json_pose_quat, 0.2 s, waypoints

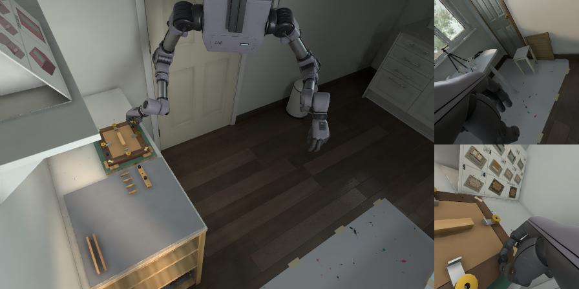R 144 -509 56, -4 -12 -99, -50 -86 12, 0, tips 12 38 123, 22 61 125, 5 45 62, -12 43 56, -28 40 51. L 402 401 202, 1 -1 -100, -100 1 -1, 34, tips 15 -23 124, 23 -71 125, 5 -71 125, -11 -40 66, -27 -38 60. Base. Camera 1274 -168 1142, -67 9 -73, 4 100 8
{"right": {"position": [0.144, -0.509, 0.056], "rotation": [0.063, 0.964, -0.257, -0.002], "gripper": 0.000, "thumb": [0.012, 0.038, 0.123], "index": [0.022, 0.061, 0.125], "middle": [0.005, 0.045, 0.062], "ring": [-0.012, 0.043, 0.056], "little": [-0.028, 0.040, 0.051]}, "left": {"position": [0.402, 0.401, 0.202], "rotation": [0.001, 0.705, -0.709, 0.005], "gripper": 0.034, "thumb": [0.015, -0.023, 0.124], "index": [0.023, -0.071, 0.125], "middle": [0.005, -0.071, 0.125], "ring": [-0.011, -0.040, 0.066], "little": [-0.027, -0.038, 0.060]}, "base": [0.000, 0.000, 0.000]}

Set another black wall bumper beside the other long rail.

{"right": {"position": [0.141, -0.509, 0.055], "rotation": [0.065, 0.964, -0.258, -0.006], "gripper": 0.001, "thumb": [0.012, 0.036, 0.123], "index": [0.021, 0.059, 0.124], "little": [-0.027, 0.040, 0.051]}, "left": {"middle": [0.005, -0.071, 0.124], "little": [-0.027, -0.038, 0.059]}}
